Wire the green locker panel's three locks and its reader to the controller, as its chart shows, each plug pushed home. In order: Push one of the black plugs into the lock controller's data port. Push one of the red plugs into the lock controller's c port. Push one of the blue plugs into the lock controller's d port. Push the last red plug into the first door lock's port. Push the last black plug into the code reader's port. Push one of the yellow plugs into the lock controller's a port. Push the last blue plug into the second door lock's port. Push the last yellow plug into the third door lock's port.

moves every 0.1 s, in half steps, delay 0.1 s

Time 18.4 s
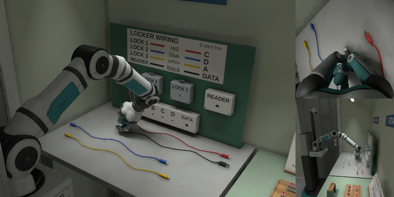C524 R468690598444574537562567459031t500518623i478508581m515521647r485521647l512514601e453586506

Rt500509486
Rt500509485
Rt500509484
hold
Rt500508488
Ri502499511m496495501r504495501
Rm494491497r506491497
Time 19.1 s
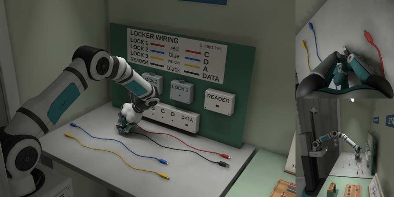C524 R468691598444574537562567459031t500518623i478508581m515521647r485521647l512514601e453586506

Rt500509487m493490496r507490496
R501498498t500509486m492490494r508490494
Rt500509485m490491493r510491493
Rt500509484m488493493r512493493
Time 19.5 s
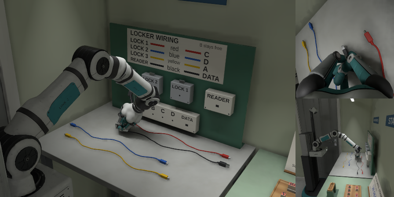C524 R468691598444574537562567459019t500518624i478508581m512512645r488512645l512514601e453586506

Rm485495492r514495492
Rt500508488m485495493r515495493
Rm486496493r514496493
hold
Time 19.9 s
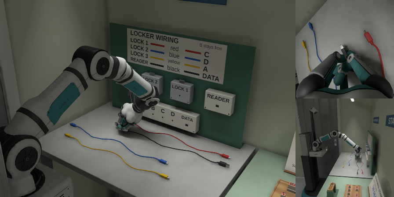C524 R468691598444574537562567459014t500518623i478507581m511508643r489507643l512514601e453586506

hold
R501476496
R505458493501504496500
R517460485502516488500
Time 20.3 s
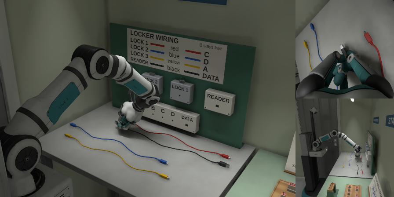C524 R468688598445574537562567459014t500518624i478508581m511507643r489507642l512514601e453585506

R528472477504530480500
R539482472504536474500
R543488472505536470500
R545490472504536467500
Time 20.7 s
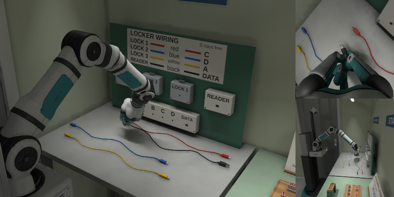C524 R477683593471581551561557445014t500518623i478507581m511507642r489507642l512514601e447569496

R545490472502534467500
R542490474502532467500
R542490474503530465500
R541492473501530464500
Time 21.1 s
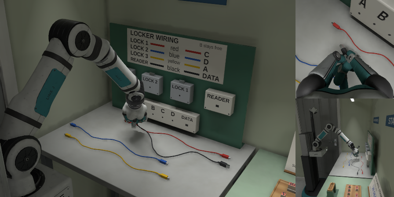C524 R488681587506583556558543431014t500518623i478507581m511507642r489507642l512514601e441561490

R539494472501530464500
R538492474501528464500
R542492474501528464500
R544494474500528461500
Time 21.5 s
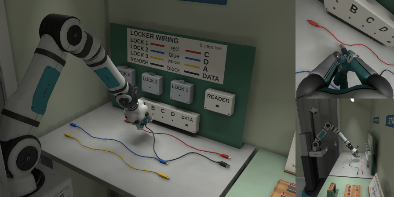C524 R497679582535577553553530420014t500518623i478507581m511507642r489507642l512514601e437558489

R542494475500526461500
R541496477500526461500
R541496477498526461500
R542496480498526461500
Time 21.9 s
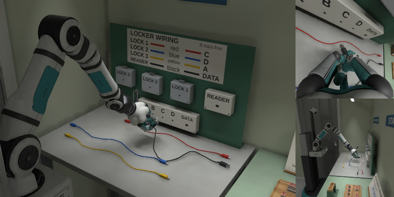C524 R507678576565563542542516411014t500518624i478507581m511507642r489507642l512514601e435560492

R542498480498526461500
R543498478499528459500
R544498476497528458500
R545500477498530456500
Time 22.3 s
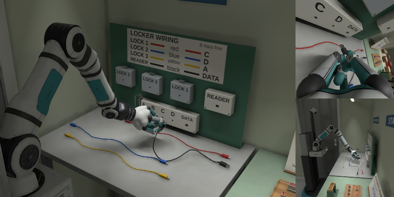C524 R518677570590537523524503403014t500518623i478507581m511507642r489507642l512514601e436570503

R547502484500530457500
R549512502500526461500
R550524520501522470500
R544532530501514481500
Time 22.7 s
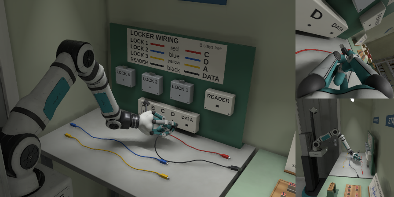C524 R530679570599511504504498400014t500518624i478507581m511507642r489507642l512514601e442588515

R536528533502506490500
R528522532
R520518525
R512510513
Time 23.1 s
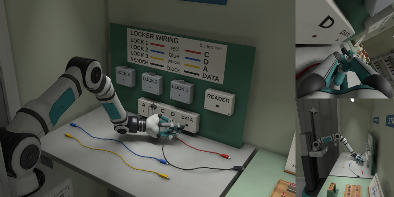C524 R536684577600506500500499400014t500518623i478507581m511507642r489507642l512514601e445601519

hold
hold
hold
hold
hold
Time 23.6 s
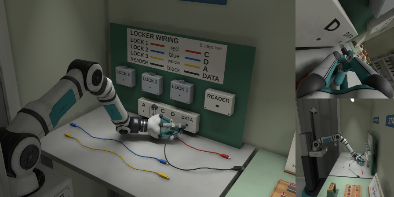C524 R537684578600506501501499400014t500518623i478507581m511507642r489507642l512514601e445601519

R501498498
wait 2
R503498499500496500500
R504498500500494500500
R507496498503494499500
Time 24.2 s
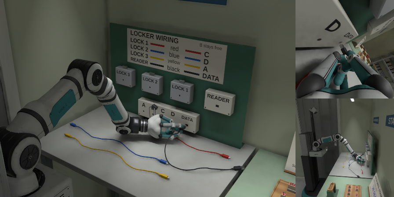C524 R537685578600506503503499400014t500518623i478507581m511507642r489507642l512514601e445601519

R506496500503494499500
R506496500500496500500
R504496501
R504496501
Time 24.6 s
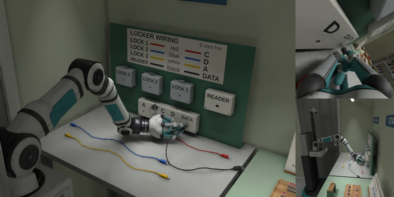C524 R538684579600506506506499400014t500518623i478507581m511507642r489507642l512514601e446601518

R506498502
R506498502
R507498505
R507498505
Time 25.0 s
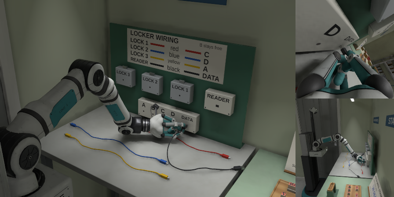C524 R539684580600506506506499400014t500518623i478507581m511507642r489507642l512514601e447601518

R506498507
hold
hold
R504496501
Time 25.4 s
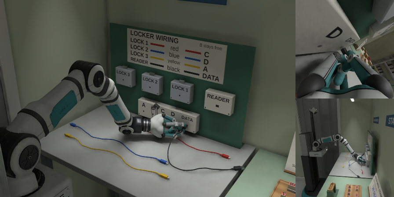C524 R540684580600506506506499400014t500518623i478507581m511507642r489508642l512514601e447602518

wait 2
Rt500508486m503505500r497505500
Rt500509485m502506500r498506500
Rt500509484m502506500r498506500
Rm502506500r499507500
Rt500508488m503505500r499507500
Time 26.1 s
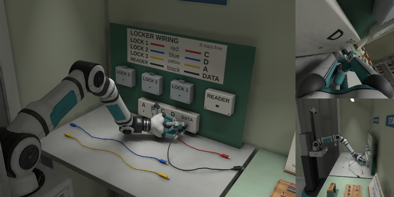C524 R540684581600506506506499400020t500518622i478507581m513512642r486512642l512514601e447602518

Rm504505499r498506499
Rm504504499r496505499
Rt500508487m504505499r495504499
Rt500508486m502504502r497502502
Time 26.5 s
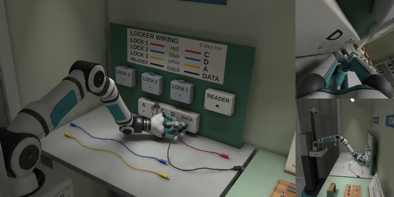C524 R540684581600506506506499400030t500518623i478507581m517518641r483520641l512514601e447602518

Rt500509485m498501503r502499502
Rm496498501r505497501
Rt500508488m496498502r504498502
R500498496m498500502r502500502
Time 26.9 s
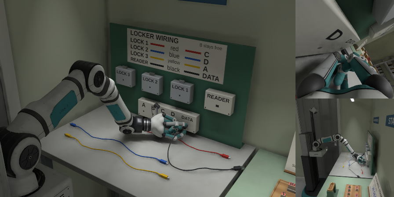C524 R540684581600506506506499400030t500519623i478507581m516520643r484520643l512514601e447602518

R493498491t500508487r500501502
R486496486t500509486m501502502r499502502
R486498486t500509485
R490500487
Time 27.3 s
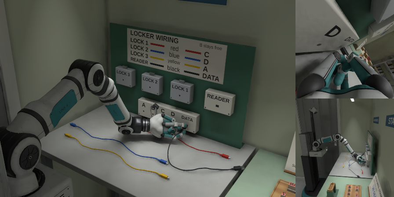C524 R539684579600506506506500400030t500518623i478507581m515521645r485521645l512514601e446601518

R495500492t500508488
R498498495
hold
Rt500508487
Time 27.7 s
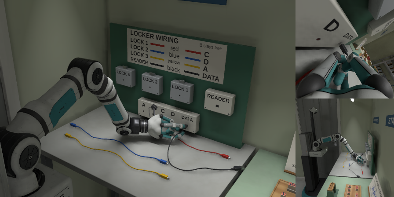C524 R537684578600506506506499400032t500519623i478507581m516521646r484522646l512514601e446600518

Rt500508486m496495500r504495500
Rt500509485
Rm496495500r504495500
Rt500508488m496495500r504495500
Rm496495500r504495500
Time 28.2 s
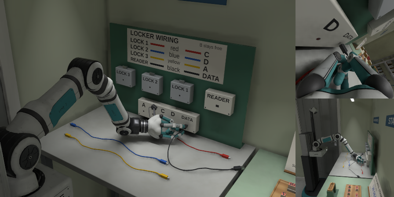C524 R537684578600506506506499400025t500519622i478507581m512517646r487517647l512514601e446600518

Rm496495500r504495500
Rm496495500r504495500
Rt500508486m496495499r504495499
Rt500509485m496495499r505494498
Rm496495499r506493497
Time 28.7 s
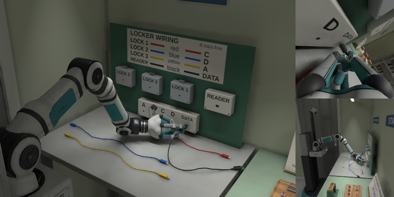C524 R537684578600506506506499400017t500518623i478507581m509512648r490512648l512514601e446600518

Rt500508488m495495499r507494497
Rm494495498r508494497
Rr507496497
R502498501r506497497
R500498504t500508486r506498497
R499500508
